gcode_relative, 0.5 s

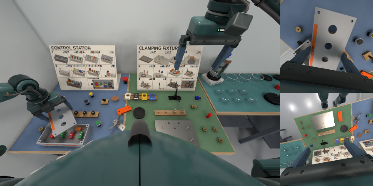R 377 -176 1241, 0 0 -100, 0 100 0, 110. L 365 414 959, 0 0 -100, 62 -78 0, 100. Base. Head 0 50. Camera 106 0 1430, 64 0 -77, 0 -100 0

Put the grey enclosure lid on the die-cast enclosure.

T2 G91 G1 X-67.0 Y-29.4 Z-6.0 A0.0 B0.0 C39.6 S89.6
